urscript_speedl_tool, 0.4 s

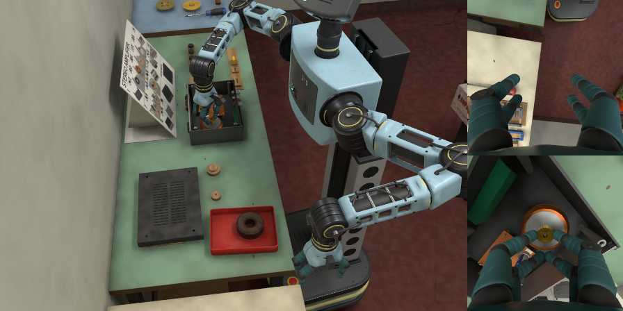R -140 1141 1271, 0 100 0, -63 0 -78, 20, tips 18 -18 130, 19 18 131, -19 6 127, -19 -7 127. L 167 1029 572, 0 100 0, 97 0 24, 76, tips 19 46 131, 19 -46 131, -19 -46 131, -19 46 132. Base. Camera 2030, -3 73 68, 100 4 0

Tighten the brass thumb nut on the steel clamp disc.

speedl(in_tool([0.004, -0.018, 0.000, 0.00, 0.00, 1.06]), a=5) # right
rq_move(244) # right
set_thumb([0.000, 0.000, 0.000]) # right
set_index([0.000, 0.000, 0.000]) # right
set_middle([0.000, 0.000, 0.000]) # right
set_ring([0.000, 0.000, 0.000]) # right
speedl(in_tool([0.000, 0.000, 0.000, 0.00, 0.00, 0.00]), a=5) # left
rq_move(83) # left
set_thumb([0.000, 0.000, 0.000]) # left
set_index([0.000, 0.000, 0.000]) # left
set_middle([0.000, 0.000, 0.000]) # left
set_ring([0.000, 0.000, 0.000]) # left
set_base([0.000, 0.000, 0.000])
